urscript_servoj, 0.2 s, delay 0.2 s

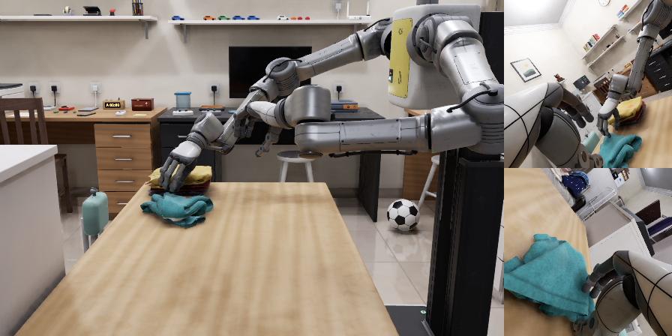R joints 72 17 -106 51 27 9 42, 786 92 819, 39 18 -91, 22 94 28, 40, tips 14 23 134, 25 79 135, 6 79 135, -11 79 132. L joints 0 69 -12 104 -48 33 107, 544 329 1003, 37 -44 -82, -54 62 -57, 50, tips 13 -18 134, 25 -84 135, 7 -84 135, -11 -84 131. Torso joints 755. Base. Camera 512 1502 1222, 3 -97 -24, -100 -3 0
servoj([1.2540, 0.2977, -1.8460, 0.8847, 0.4683, 0.1486, 0.7339]) # right
rq_move(156) # right
set_thumb([0.014, 0.023, 0.134]) # right
set_index([0.025, 0.079, 0.135]) # right
set_middle([0.006, 0.079, 0.135]) # right
set_ring([-0.011, 0.079, 0.132]) # right
servoj([-0.0046, 1.1997, -0.2141, 1.8223, -0.8325, 0.5709, 1.8715]) # left
rq_move(133) # left
set_thumb([0.013, -0.018, 0.134]) # left
set_index([0.025, -0.084, 0.135]) # left
set_middle([0.007, -0.084, 0.135]) # left
set_ring([-0.011, -0.084, 0.131]) # left
set_torso([0.755])
set_base([0.000, 0.000, 0.0000])

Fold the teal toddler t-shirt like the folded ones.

servoj([1.2438, 0.2420, -1.8843, 0.7779, 0.4981, 0.2028, 0.7337]) # right
set_index([0.025, 0.078, 0.135]) # right
set_ring([-0.011, 0.078, 0.132]) # right
set_base([0.000, 0.000, -0.0001])
